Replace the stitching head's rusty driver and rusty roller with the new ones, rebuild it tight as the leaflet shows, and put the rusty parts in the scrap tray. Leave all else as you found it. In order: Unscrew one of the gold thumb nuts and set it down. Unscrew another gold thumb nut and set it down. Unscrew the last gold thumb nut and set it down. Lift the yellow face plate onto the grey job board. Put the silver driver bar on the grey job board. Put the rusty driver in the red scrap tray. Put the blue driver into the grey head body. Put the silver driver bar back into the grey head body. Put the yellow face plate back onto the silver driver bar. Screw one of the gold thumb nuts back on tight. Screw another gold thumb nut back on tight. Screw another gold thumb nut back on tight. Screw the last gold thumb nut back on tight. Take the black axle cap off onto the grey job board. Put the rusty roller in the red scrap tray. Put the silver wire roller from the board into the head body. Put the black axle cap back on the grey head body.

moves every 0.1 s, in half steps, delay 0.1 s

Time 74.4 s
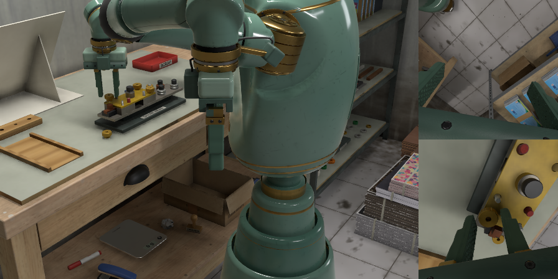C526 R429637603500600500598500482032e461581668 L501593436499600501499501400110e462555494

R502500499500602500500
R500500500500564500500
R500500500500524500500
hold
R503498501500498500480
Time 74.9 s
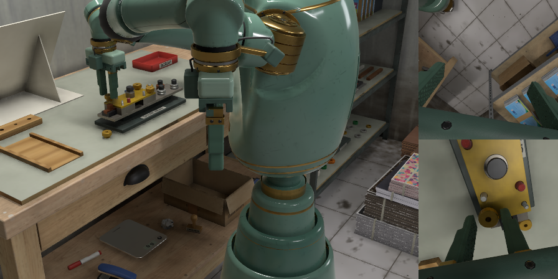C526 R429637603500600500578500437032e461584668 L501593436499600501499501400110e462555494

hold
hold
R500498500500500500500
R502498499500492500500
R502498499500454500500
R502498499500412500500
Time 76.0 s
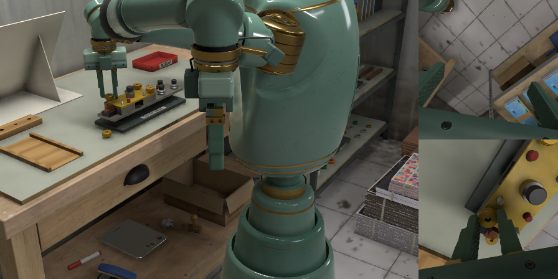C526 R429637603500600500593500538023e461576668 L501593437499600501499501400110e462555494

R500498500501390502500
R500498500501390502500
R500498500500390500500
R500498500500388500500
R500498500500388500500
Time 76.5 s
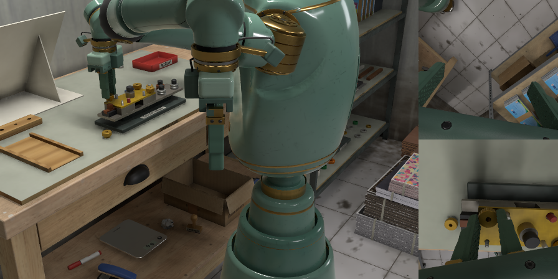C526 R429637603500600500514500599023e461571668 L501593437499600501499501400110e462555494

R499498498498390501500
R501498497498390501500
R501498497499388503500
R501498497498388501500
R501498497500388500500
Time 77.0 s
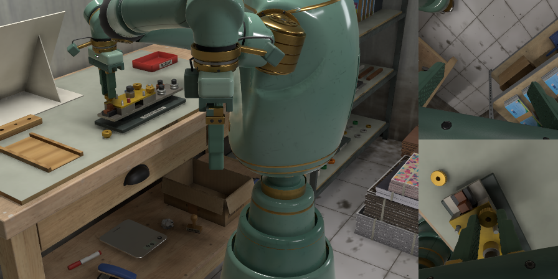C526 R429637603500600500422500562023e461566667 L501593437499600501499501400110e462555494

R501498497500390500500
R501498497500388500500
R501498497500388500500
R501498497500388500500
R501498497498390501500
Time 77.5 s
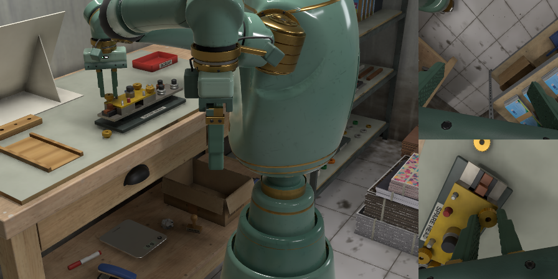C526 R429637604500600501407500464023e461562665 L501593437499600501499501400110e462555494

R501498497500388500500
R501498497500388500500
R501498497500390500500
R501498497500390500500
R501498497500390500500
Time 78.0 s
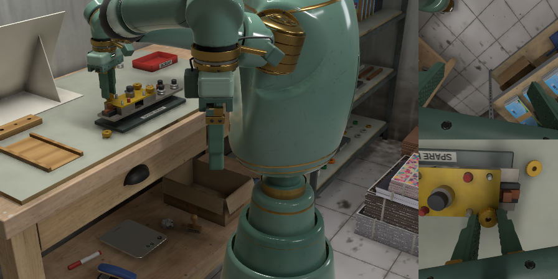C526 R429637604500600500484500401023e462559664 L501593437499600501499501400110e462555494

R501498497500398500500
R501498497500434500500
R501498497500476500500
hold
hold
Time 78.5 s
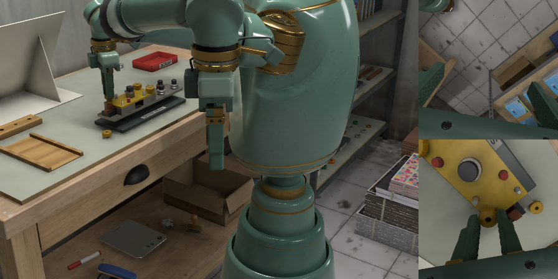C526 R429637604500600501543500410023e462558664 L501593437499600501499501400110e462555494

R501498497500502500514
R501498497498502501510
hold
R503500501500500500500
R501500502500506500500
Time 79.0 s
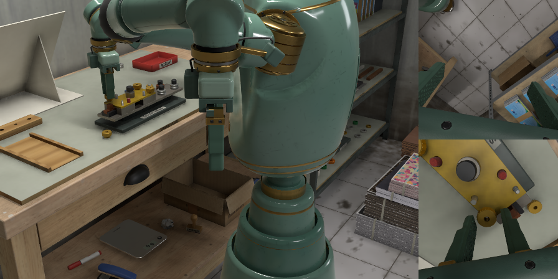C526 R429636603500600500543500410033e462558664 L501593436499600501499501400110e462555494

R501500502500544500500
R500500500500584500500
R502500499500602500500
R503498501500602500500
R501498502500604500500
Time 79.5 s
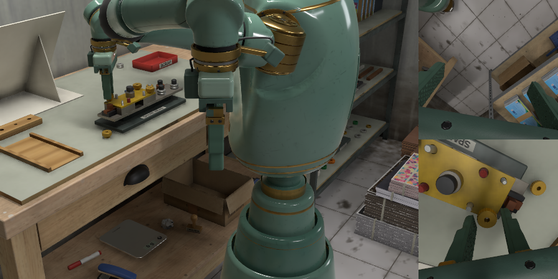C526 R429637603500600500483500401033e461560665 L501593436499600501499501400110e462555494

R500500500500604500500
R500500500500604500500
R500500500498602501500
R503498501498604501500
R503500501500604500500
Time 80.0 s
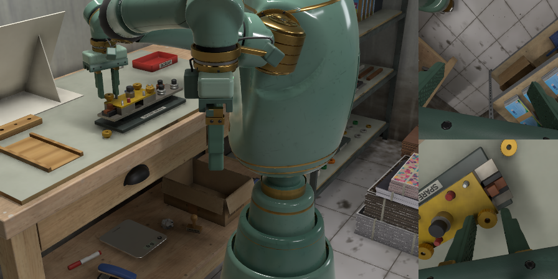C526 R429637603500600500409500458033e461563666 L501593436499600501499501400110e462555494

R500500500500604500500
R500498500500604500500
R500498500500604500500
R503500501500604500500
R501500502500604500500
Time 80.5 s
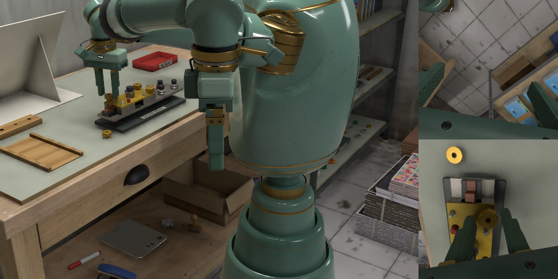C526 R429637603500600500415500552033e461566667 L501593437499600501499501400110e462555494

R502498499500596500500
R500500500500560500500
R500500500500522500500
hold
R503498501500500500480
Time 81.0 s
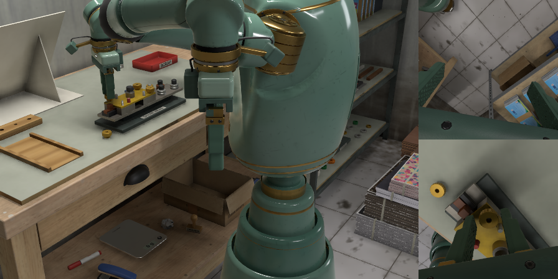C526 R429637603500600500456500590033e461568667 L501593437499600501499501400110e462555494

hold
hold
hold
R502498499500492500500
R502498499500456500500
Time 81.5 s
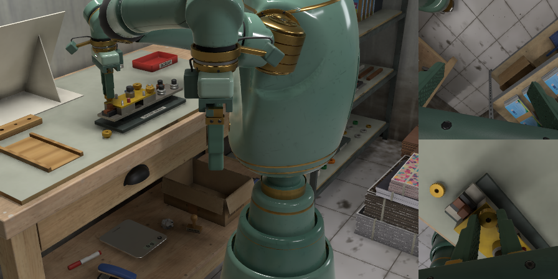C526 R429637603500600500455500589023e461568667 L501593437499600501499501400110e462555494

R502498499498418501500
R502498499498398501500
R502498499500396500500
R502498499500396500500
R502498499500396500500
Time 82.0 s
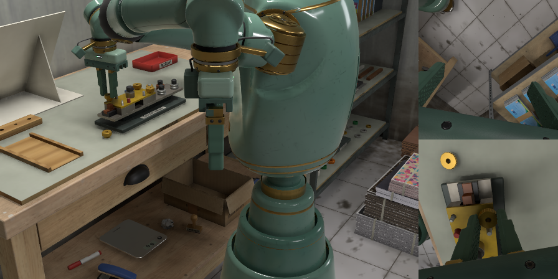C526 R429637603500600500405500530023e461564666 L501593437499600501499501400110e462555494

R502498499500396500500
R502498499500398500500
R502498499500398500500
R500498500500396500500
R500498500500396500500
